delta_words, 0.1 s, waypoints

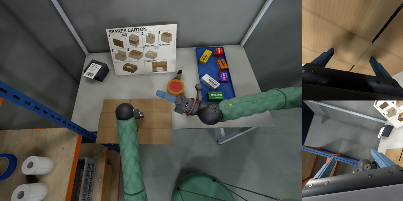R 8 525 289, -91 -12 40, 9 88 47, 110. L -160 818 290, -3 98 22, -98 1 -19, 110. Base. Camera 845, -5 90 44, 100 6 0

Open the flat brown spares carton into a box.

R right 35 down 79 near 12 tipnear 27 cw 17 L down 5 near 1 tipaway 0 open 1 B500500500
